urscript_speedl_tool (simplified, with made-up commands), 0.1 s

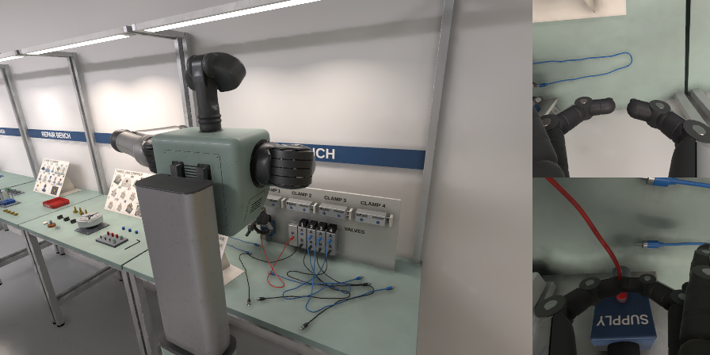R -49 711 1290, 11 97 23, -90 0 44, 0, tips 0 -8 128, 23 84 143, 0 3 131, -23 78 145. L -399 512 1418, 6 100 5, -66 0 75, 11, tips 0 15 129, 23 -101 130, 0 -14 131, -23 -101 130. Base. Camera 793, -2 31 95, 100 5 0

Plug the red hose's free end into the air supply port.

right: speedl(in_tool([-0.011, 0.000, 0.003, 0.00, 0.00, 0.00]), a=5)
right: rq_move(255)
right: set_thumb([0.000, 0.000, 0.000])
right: set_index([0.000, 0.000, 0.000])
right: set_middle([0.000, 0.000, 0.000])
right: set_ring([0.000, 0.000, 0.000])
left: speedl(in_tool([0.000, 0.000, 0.000, 0.00, 0.00, 0.00]), a=5)
left: rq_move(232)
left: set_thumb([0.000, 0.000, 0.000])
left: set_index([0.000, 0.000, 0.000])
left: set_middle([0.000, 0.000, 0.000])
left: set_ring([0.000, 0.000, 0.000])
set_base([0.000, 0.000, 0.00])
